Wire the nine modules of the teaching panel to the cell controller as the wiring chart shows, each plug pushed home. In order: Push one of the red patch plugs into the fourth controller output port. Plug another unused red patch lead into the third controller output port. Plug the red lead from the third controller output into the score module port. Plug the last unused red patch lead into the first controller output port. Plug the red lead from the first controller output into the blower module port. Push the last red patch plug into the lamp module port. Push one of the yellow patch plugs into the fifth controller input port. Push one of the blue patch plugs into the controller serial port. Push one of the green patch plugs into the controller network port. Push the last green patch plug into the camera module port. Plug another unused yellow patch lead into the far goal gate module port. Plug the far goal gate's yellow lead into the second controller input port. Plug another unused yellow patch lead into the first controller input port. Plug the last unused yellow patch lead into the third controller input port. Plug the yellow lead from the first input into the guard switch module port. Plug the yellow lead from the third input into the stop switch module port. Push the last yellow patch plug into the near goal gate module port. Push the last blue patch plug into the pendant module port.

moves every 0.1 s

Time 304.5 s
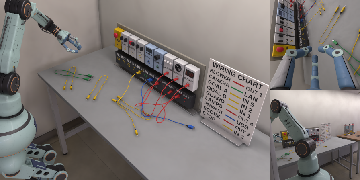C536 R410707649577559475444581519022t500481647i516509646m483510646e356621593

hold
R500501500
R501507500
R503514500
R504521500499500500500
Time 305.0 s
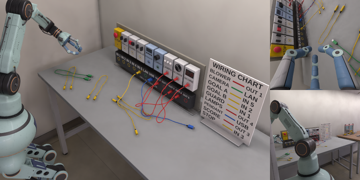C536 R411711649577559475444581518022t500481647i516509646m483510646e356622595

R505527499
R505532498
R506534498
R507537499500500500500
R507538500
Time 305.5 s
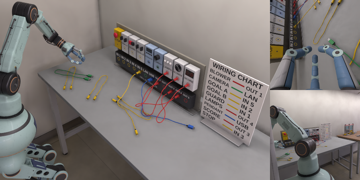C536 R415729649577558474445581518022t500481647i516509646m483510646e359630603

R507537500500501500500
R507536501501501501500
R505531500
R502527500
R500520500
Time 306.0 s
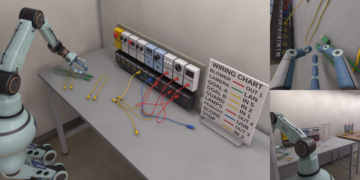C536 R417747649576559473444581519022t500481647i516509646m483510646e363641611

R500514500
R500507500
hold
hold
hold
R508503499
